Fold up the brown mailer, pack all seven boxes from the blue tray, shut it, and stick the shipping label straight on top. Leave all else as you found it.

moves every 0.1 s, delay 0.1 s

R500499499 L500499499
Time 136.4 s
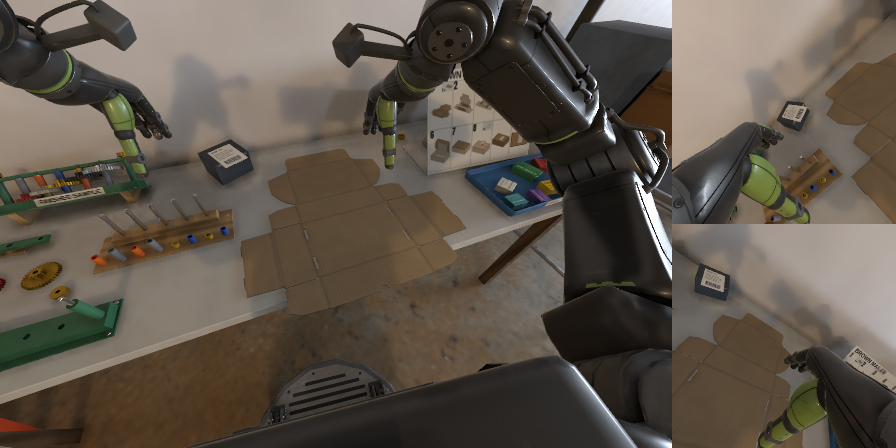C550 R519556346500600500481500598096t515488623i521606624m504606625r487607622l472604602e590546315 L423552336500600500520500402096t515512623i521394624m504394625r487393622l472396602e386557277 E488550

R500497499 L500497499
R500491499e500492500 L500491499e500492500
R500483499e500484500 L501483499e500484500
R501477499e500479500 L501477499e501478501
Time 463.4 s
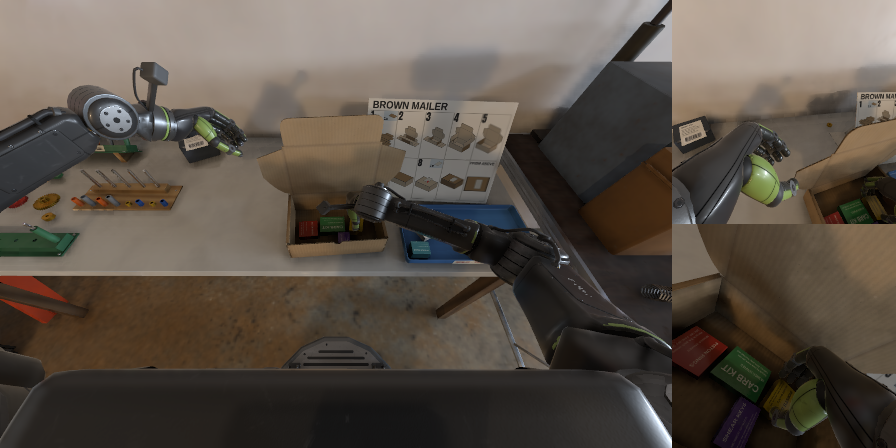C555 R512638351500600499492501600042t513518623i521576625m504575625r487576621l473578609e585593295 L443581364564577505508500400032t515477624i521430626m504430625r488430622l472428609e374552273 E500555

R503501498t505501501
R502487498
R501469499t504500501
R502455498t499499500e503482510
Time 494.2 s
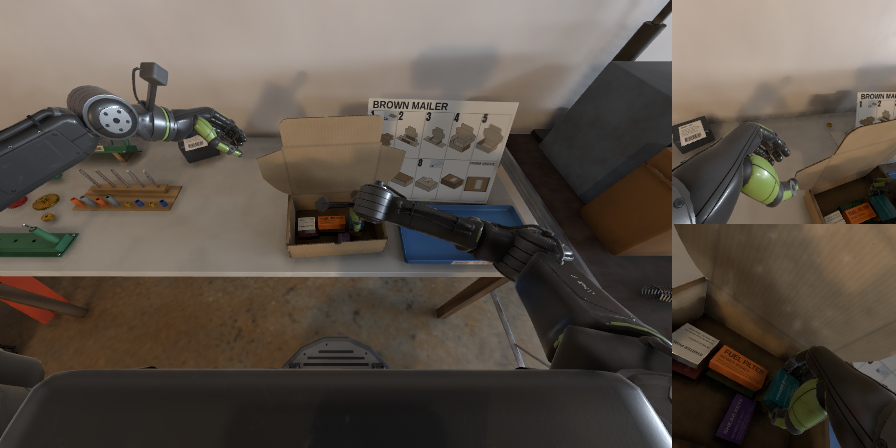C555 R514635347500600499503501600044t514518624i521577626m504577625r487572621l472574609e586591295 L443582364564577505508500400032t515477624i521430626m504430625r488430622l472428609e373552272 E500555

hold
hold
hold
Rt501514498i500492499m500495499
Rt500503500i500498500m500499500r500499500
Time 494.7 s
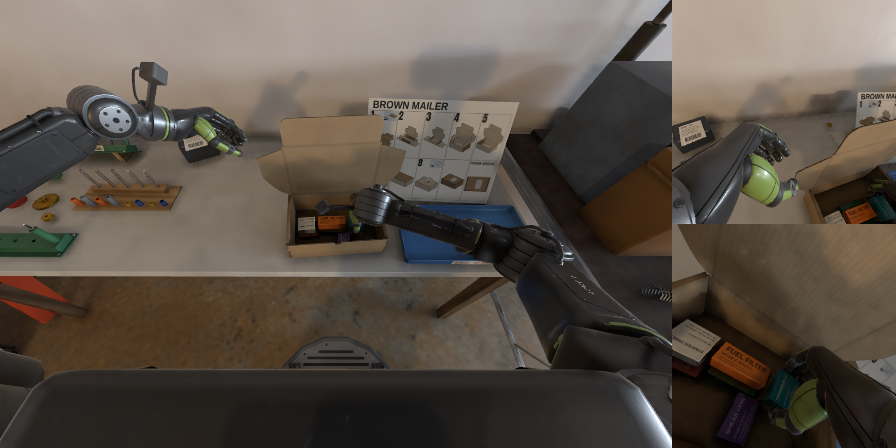C555 R514636347500600500503500600044t514518624i521577626m504577625r487572621l472574609e586591295 L443582364564577505508500400032t515477624i521430626m504430625r488430622l472428609e373552272 E500555

Rt500499500i500502500m500502500r500502500l500502500
Rt500497500i500504500m500504500r500504500l500504500
Rt500494500i500506500m500506500r500509500l500509500
Rt501494500r500509500l500509500
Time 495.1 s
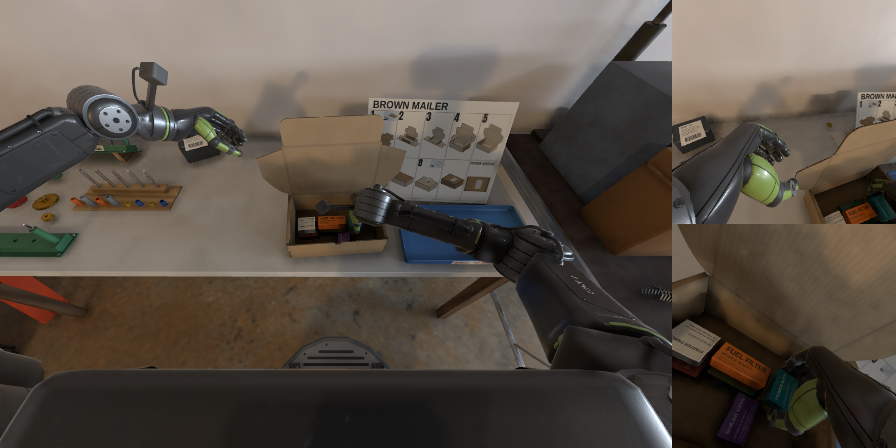C555 R514636347500600500503500600053t514514624i521582626m504581625r487577622l472579609e586591295 L443582364564577505508500400032t515477624i521430626m504430625r488430622l472428609e373552272 E500555

Rt501497500i500501500m500501500
hold
hold
hold
R500496499
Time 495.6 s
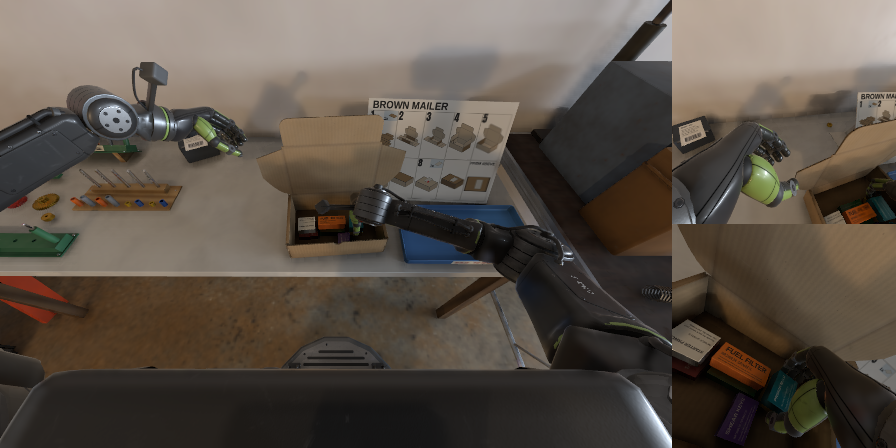C555 R514636347500600500503500600057t515511624i521583626m504582625r487583621l472584609e586591295 L443582364564577505508500400032t515477624i521430626m504430625r488430622l472428609e373552272 E500555

R500486499
R501474500
R501466499
R500462499
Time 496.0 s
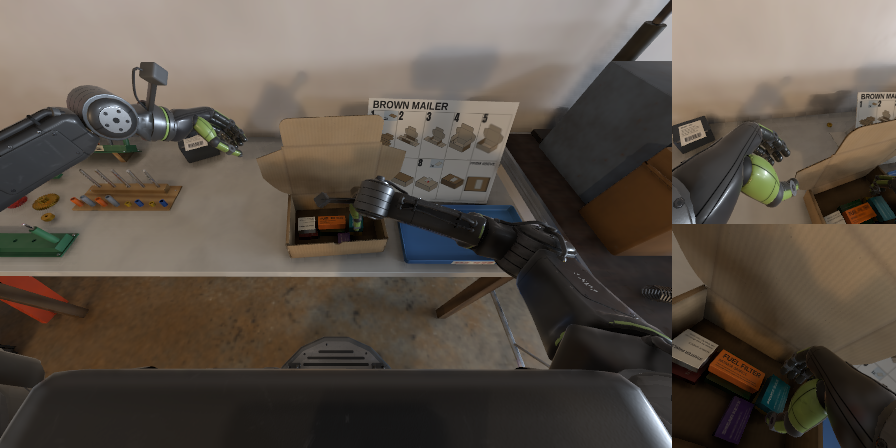C555 R514626347500600500503500600057t515511624i521583626m504582625r487583621l472584609e586588297 L443582364564577505508500400032t515477624i521430626m504430625r488430622l472428609e373552272 E500555

R498461498501500500500e497483512
R495461498502499500500
R493463497503498500500
R491463496504498500500
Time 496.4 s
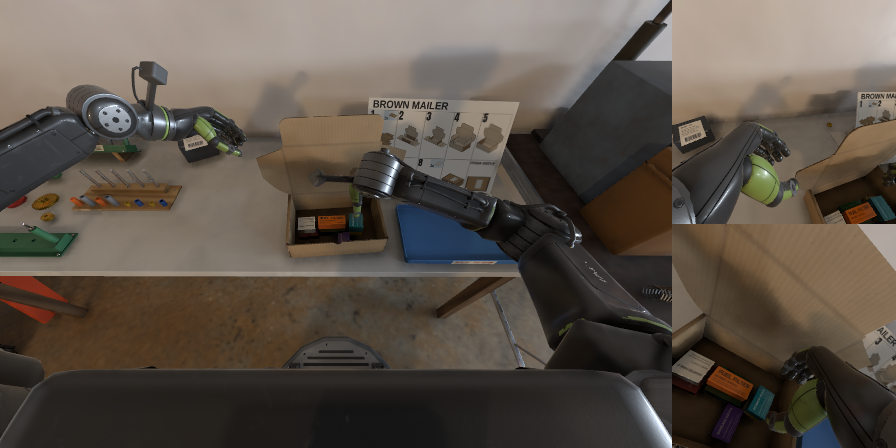C555 R512609347499600503501497600057t515511624i521583626m504582625r487583621l472585609e584581302 L443581364564577505508500400032t515477624i521430626m504430625r488430622l472428609e373552272 E500555

R489464497505498500500
R487464497506497500500
R486464496506497500500
R486464496506497500500e487481511
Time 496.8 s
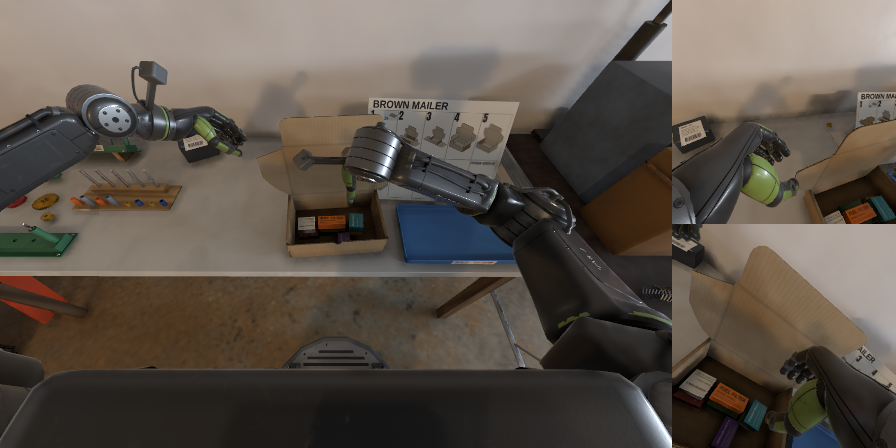C555 R506594346499599511498489599057t515511624i521583626m504582625r487583621l472585609e579575306 L443581364564577505508500400032t515477624i521430626m504430625r488430622l472428609e373552272 E500555

R487464497506497500500e487479511
R488464498506498500500
R489463500506498501500
R490463504507498501500
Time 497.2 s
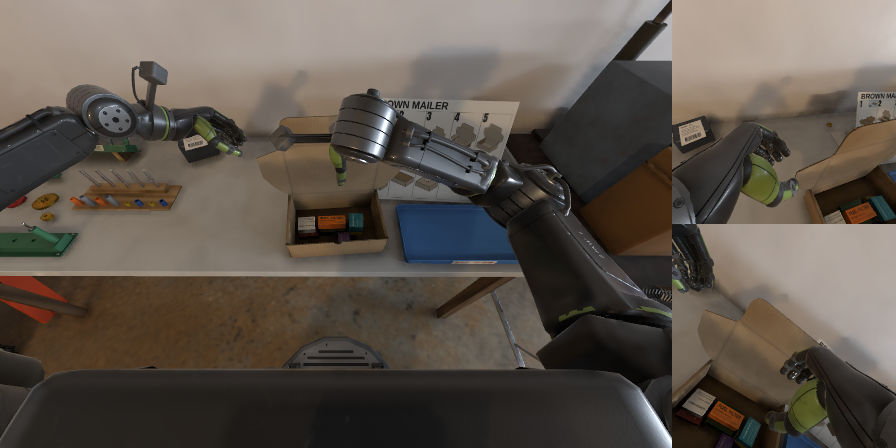C555 R500578346498598520494480598057t515511624i521583626m504582625r487583621l472585609e573566311 L443581364564577505508500400032t515477624i521430626m504430625r488430622l472428609e374552272 E500555

R493465508507499501500
R494466511507500500500
R495467516507500500500
R496473522507500501500e496483503
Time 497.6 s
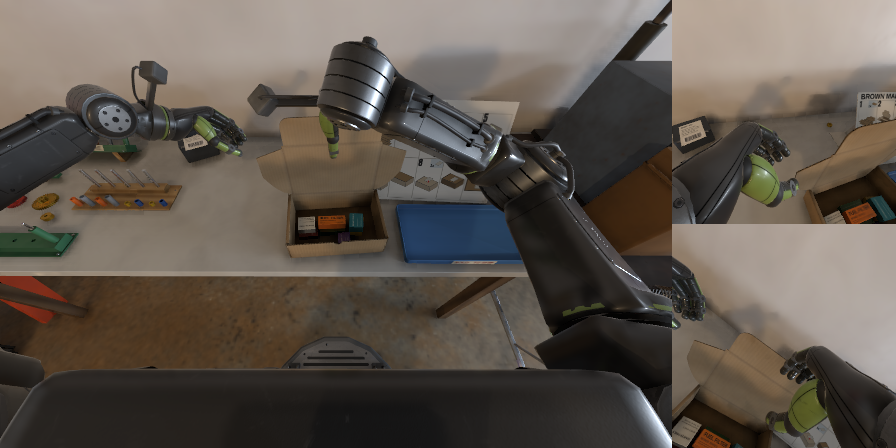C555 R497564352498595530493470595057t515511624i521583626m504582625r487583621l472585609e569558313 L443581364564577505508500400032t515477624i521430626m504430625r488430622l472428609e374552272 E500555

R497487529e499490501
R498501531
R499515524
R499524515501500500500
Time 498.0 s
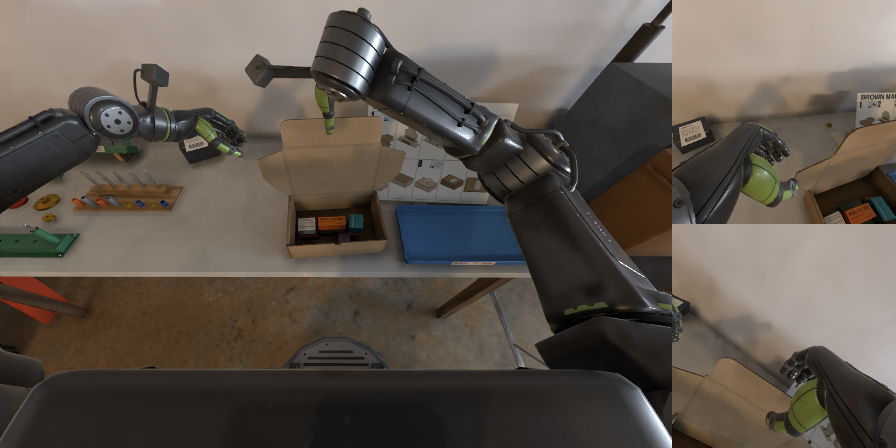C555 R495564364498594533493467594057t515511624i521583626m504582625r487583621l472585609e568558313 L443582364564577505508500400032t515477624i521430626m504430625r488430622l472428609e374552272 E500555

R500521507
R500515502
R501508499
hold
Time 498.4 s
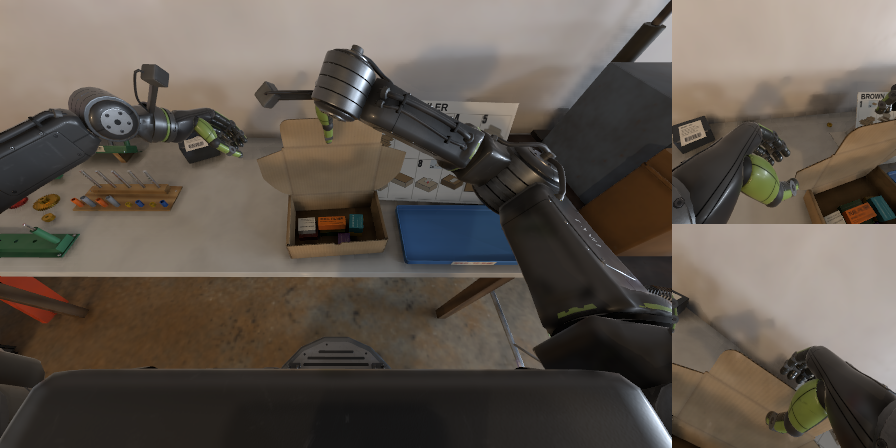C555 R495571366498594534494466594057t515511624i521583626m504582625r487583621l472585609e568562313 L443582364564577505508500400032t515477624i521430626m504430625r488430622l472428609e374552272 E500555

R501499499
hold
Rt500506500i500496500m500495500r500495500l500494500
hold
Rt500505500i500495500m500495500r500495500l500495500
Rt500504500i500495500m500495500r500495500l500494500
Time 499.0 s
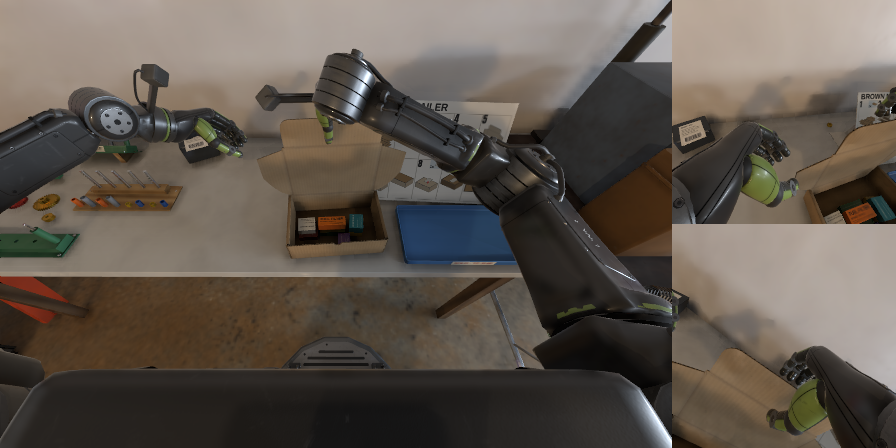C555 R495571366498594534494466594048t515516624i521579626m504578625r487578622l472579609e569562313 L443582364564577505508500400032t515477624i521430626m504430625r488430622l472428609e374552272 E500555

Rt500504500i500494500m500495500r500495500l500494500
Rt500504500i500494500m500495500r500495500l500495500
Rt500504500i500493500m500495500r500495500l500495500
Rt500504500i500493500m500495500r500495500l500495500
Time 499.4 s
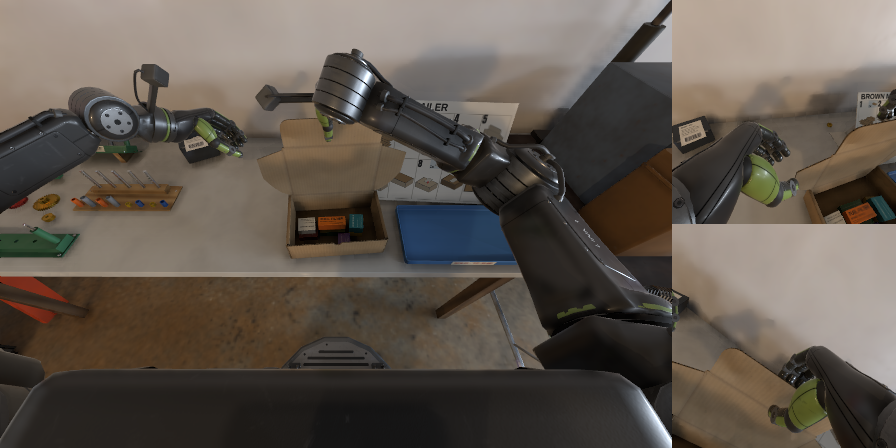C555 R495571366498594534494466594037t515520625i521572626m504572625r487572622l472573609e569562313 L443582364564577505508500400032t515477624i521430626m504430625r488430622l472428609e374552272 E500555

Rt500505500i500493500m500495500r500495500l500495500
Rt500505500i500493500m500495500r500495500l500495500
Rt500505500i500493500m500495500r500495500l500495500
Rt500505500i500493500m500495500r500495500l500495500
